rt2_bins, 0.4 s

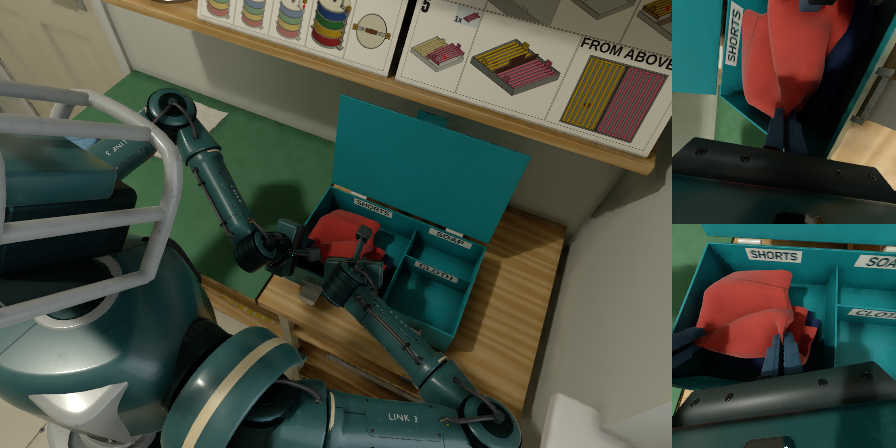R 439 -147 848, 64 22 -74, 43 -90 11, 4. L 414 -21 839, 68 -2 -73, -73 -16 -67, 4. Base. Camera 7 -378 1679, 48 33 -82, 57 -82 1

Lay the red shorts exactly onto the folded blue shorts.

0 122 127 125 127 134 129 255 122 128 126 126 135 128 255 128 128 128
